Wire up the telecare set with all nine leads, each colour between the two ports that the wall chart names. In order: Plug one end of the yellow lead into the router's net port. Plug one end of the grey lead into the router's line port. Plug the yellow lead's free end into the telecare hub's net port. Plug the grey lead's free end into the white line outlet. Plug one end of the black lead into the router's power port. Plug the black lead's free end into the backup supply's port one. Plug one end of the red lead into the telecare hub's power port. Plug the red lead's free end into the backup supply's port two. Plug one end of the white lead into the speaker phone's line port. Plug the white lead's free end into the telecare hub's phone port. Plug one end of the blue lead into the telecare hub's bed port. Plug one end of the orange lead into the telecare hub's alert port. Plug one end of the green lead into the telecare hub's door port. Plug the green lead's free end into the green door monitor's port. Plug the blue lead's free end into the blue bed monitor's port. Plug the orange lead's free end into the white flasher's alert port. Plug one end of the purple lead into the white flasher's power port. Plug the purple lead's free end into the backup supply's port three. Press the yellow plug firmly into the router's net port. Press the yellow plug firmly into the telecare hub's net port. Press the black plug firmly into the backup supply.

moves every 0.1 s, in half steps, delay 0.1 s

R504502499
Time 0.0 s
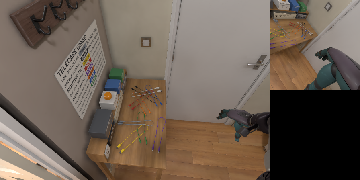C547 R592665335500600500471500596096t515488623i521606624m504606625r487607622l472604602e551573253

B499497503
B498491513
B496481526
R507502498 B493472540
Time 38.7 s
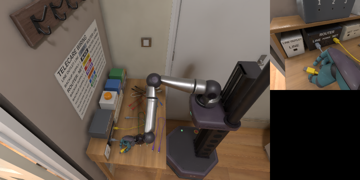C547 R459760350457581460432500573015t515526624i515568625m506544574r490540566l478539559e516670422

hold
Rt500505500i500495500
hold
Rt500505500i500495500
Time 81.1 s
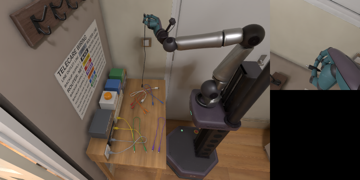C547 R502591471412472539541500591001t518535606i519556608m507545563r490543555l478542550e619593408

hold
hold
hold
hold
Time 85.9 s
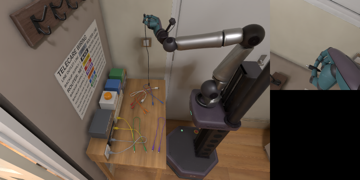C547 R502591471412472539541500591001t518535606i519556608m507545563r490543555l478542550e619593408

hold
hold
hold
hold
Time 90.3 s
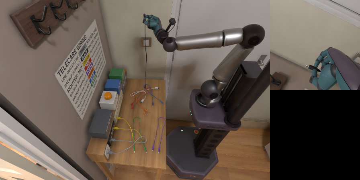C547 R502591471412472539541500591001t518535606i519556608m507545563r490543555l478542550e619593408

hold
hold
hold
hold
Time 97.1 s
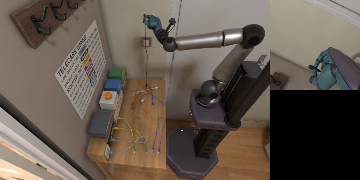C547 R502591471412472539541500591001t518535606i519556608m507545563r490543555l478542550e619593408

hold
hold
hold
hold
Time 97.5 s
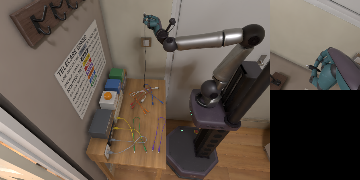C547 R502591471412472539541500591001t518535606i519556608m507545563r490543555l478542550e619593408

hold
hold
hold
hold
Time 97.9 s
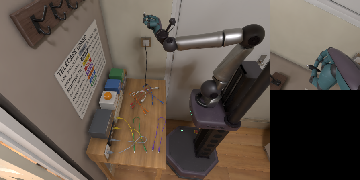C547 R502591471412472539541500591001t518535606i519556608m507545563r490543555l478542550e619593408

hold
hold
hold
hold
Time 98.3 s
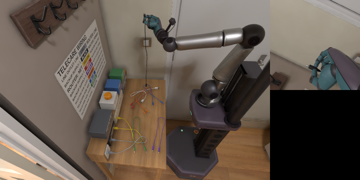C547 R502591471412472539541500591001t518535606i519556608m507545563r490543555l478542550e619593408

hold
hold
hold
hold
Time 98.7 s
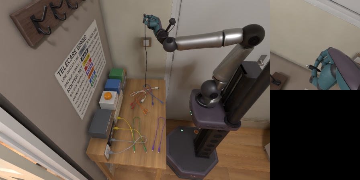C547 R502591471412472539541500591001t518535606i519556608m507545563r490543555l478542550e619593408

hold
R503506483
R503516459500498500500
R507528423500496500500
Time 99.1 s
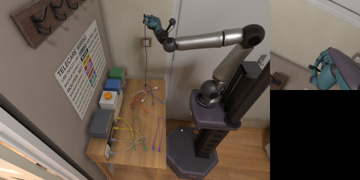C547 R502592470412472539541500591001t518535606i519556608m507545563r490543555l478542550e619593408

R509536395500494500500
R513542374500494500500
R513546365500494500500i501493496
R516548363500494500500t501508496i502492495
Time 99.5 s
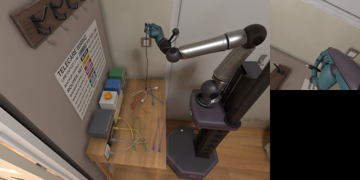C547 R503598452411472536538500593001t518535606i519556608m507545563r490543555l478542550e622594409

R516548363500494500500t501509496i502491495
R516548363500494500500t501510495i502490494
R514550364500492500500t501512494i501488493
R510552365500492500500i502488492
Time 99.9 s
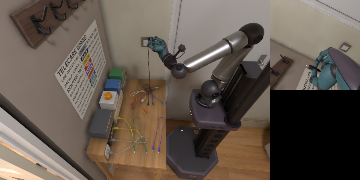C547 R506606428410472533535500594001t518535606i520556608m507545563r490543555l478542550e620594411

R509560370500492500500
R501576381500492500500
R494594400500492500500
R480616431500492500500
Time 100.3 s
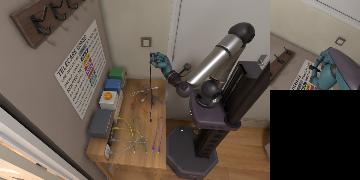C547 R507617407408472529530500595001t517535606i518556608m507545563r490543555l478542550e609592410

R470630460
R460638484499494499500
R459640497497492494500t502509496i502492495
R461642506495492485500t501505498i501494497
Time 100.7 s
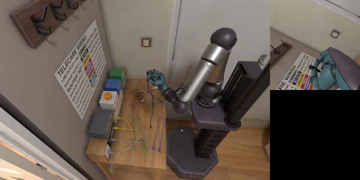C547 R501638399407472526527500596001t517535607i519556608m507545563r490543555l478542550e587593403

R463640509492492473500
R462638508489492462500t501506497i501494496
R463638506488494452500t501507496i501493495
R462638505488494444500t502509496i502492495
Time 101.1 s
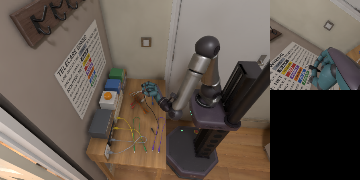C547 R494663400403488522522500598001t518535606i519556608m507545563r490543555l478542550e570598397

R462638505488494438500t501510495i502490494
R462638502487492432500t501511494i502489493
R460636501486492428500t502512493i503488492
R460634492486492428500
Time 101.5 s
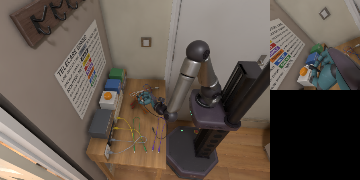C547 R487688400405524518519500598001t518535606i518556608m507545563r490543555l478542550e560603397

R457632481487492430500
R456628465489492434500
R454624453490494438500
R452620446492494445500
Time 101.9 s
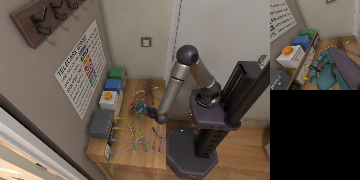C547 R480712396421561512515500599001t518535606i518556608m507545563r490543555l478542550e550608399

R449620440492494451500
R449618440494496461500
R448618439494500466500
R444618443495502476500
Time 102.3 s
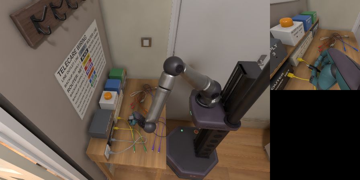C547 R472733386441580508513500599001t518535606i518556608m507545563r490543555l478542550e536622397

R435614449497504483500
R419602460498504493500
R406586473500504497500
R411562489500504500500
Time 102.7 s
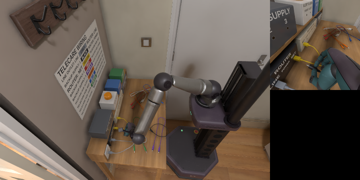C547 R460752377450586508515500599001t518535606i519556608m507545563r490543555l478542550e524642391

R426538499
R455516504
hold
Rt500511495i502490494
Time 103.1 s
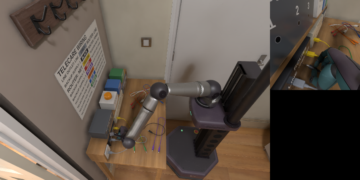C547 R449759376450586509517500599001t518535606i519556608m507545563r490543555l478542550e519656388

Rt500507497i501493496
Rt500505498i501494497
hold
hold
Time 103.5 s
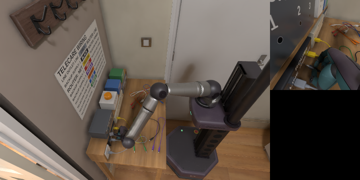C547 R448759376450586509517500599001t518535607i518556608m507545563r490543555l478542550e519657388

hold
R503496500
hold
hold
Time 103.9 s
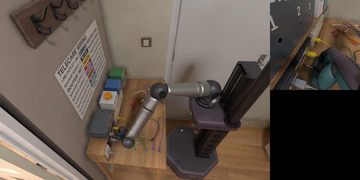C547 R448759376450586509517500599001t518535607i518556608m507545563r490543555l478542550e519657388

hold
R499498501499496499500
R496500501499492499500
R492500503
R492500503
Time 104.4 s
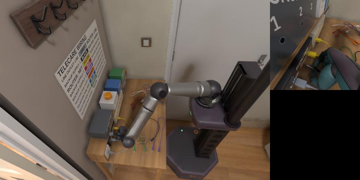C547 R448759376450586507514500599001t518535607i518556608m507545563r490543555l478542550e519656388

R492500503
R493498504
R496496504
R499492504
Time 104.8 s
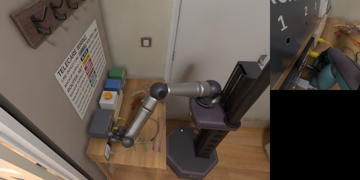C547 R446759376450586506513500599001t518535607i518556608m507545563r490543555l478542550e519657388

R499492504
R499490504
Rt501506497i502494496
Rt501507496i502492495
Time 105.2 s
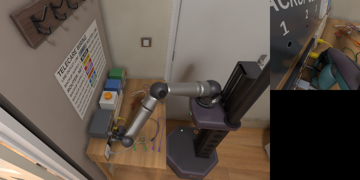C547 R446758377450586506513500599001t517535607i518556608m507545563r490543555l478542550e519656389

Rt502509495i502491494
R499498501t501510495i501490494
Rt502511494i502489493
Rt502512493i502488492
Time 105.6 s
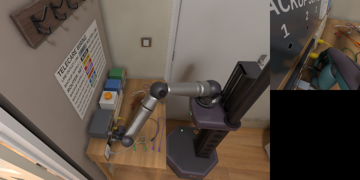C547 R446758377450586506513500599001t517535606i519556608m507545563r490543555l478542550e519656389

hold
Rt501509496i498494497
Ri500493497
R501498501t501501503i499500503m500498512r500497511l501497509
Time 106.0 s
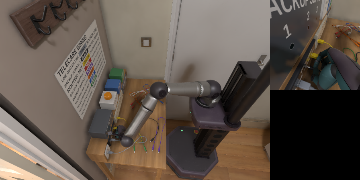C547 R445758377450586506513500599000t517541604i521551605m507545563r490543555l478542550e519656389

Rt501502502
Rt501502500i500499500m499499508r500499508
Rt502510494i502491494m500500499r500501500l501500500
Rt503515490i503486490m500500497r500500497l501500497
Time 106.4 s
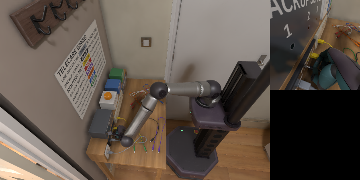C547 R445758377450586506513500599000t517541606i519552608m506543574r490540566l479539559e519656389

Rt503515490i503486490m500500497r500500497
Rm500500498r500500498
R509498503500498503500t502512492i502490493
R516496507500494506500t501501498i500500497m500500501r500500501l500500501
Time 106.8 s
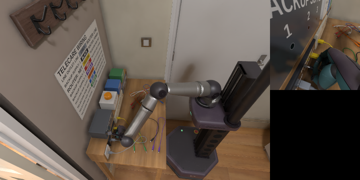C547 R445758377450586506513500599000t517541606i520551607m507543570r490540562l479539556e519657389

R523498508502490507500t501492501i499510500m500500502r500500502l500500502
R524502509500490508500t500489501i498512501
R520504508500492506500m500500502r500500502l500500502
Rt500495500m500500502r500500502l500500502
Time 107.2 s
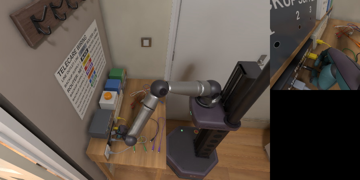C547 R448758378446584504508500600004t517533606i518561607m507543572r490540564l479539558e520653389

Rm500500502
Ri499502501
hold
Ri500503501
hold
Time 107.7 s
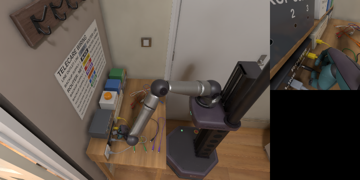C547 R449758378446584503507500600007t518530606i518562608m507543574r490540566l479539559e520652390

hold
R497508503i499503500
R493516504500500503500
R492520503
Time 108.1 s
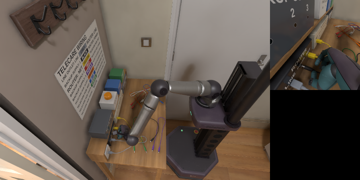C547 R449759378446584504507500600008t518530606i518563607m507543574r490540566l479539559e520652389

R494520503
R496514504t500505500i500497501
hold
Ri500496501
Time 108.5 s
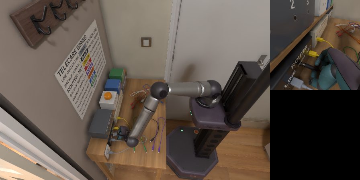C547 R448761378445583505508499600004t518533606i518561607m507543574r490540566l479539559e519655388

Rt500502500i500496501
Ri501496501
Rt500497500i501495500
Rt500496500i501495500
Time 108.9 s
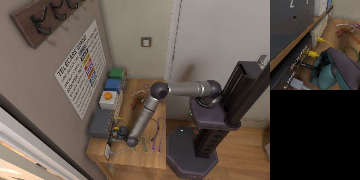C547 R448762378445583505508500600000t518536606i519556608m507543574r490540566l479539559e519656388

Ri501495500
Rt500500499i500500499
Rt500505498i500497497m500500499r500500499l500500499
Rt501509497i501494496m500500497r500500497l501500497
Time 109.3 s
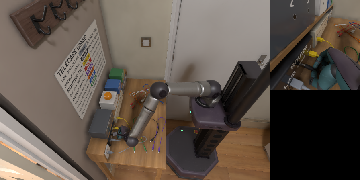C547 R448762378445583504507500600001t517532606i519553608m507543574r490540566l479539559e519656388

Rt501511496i502491495
Rm500500497r500500497l501501497
Rt501510495m500500497r500500497l501500497
Ri502490494m500500497l500500498
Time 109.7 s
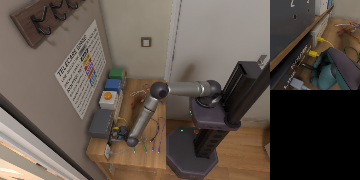C547 R448762378445583504507500600000t518534607i519553608m507543570r490540562l479539556e519656389

Rt501511494m500500497r500500497l500500498
R500496500
R501490499m500500497r500501497l500501498
R501486499
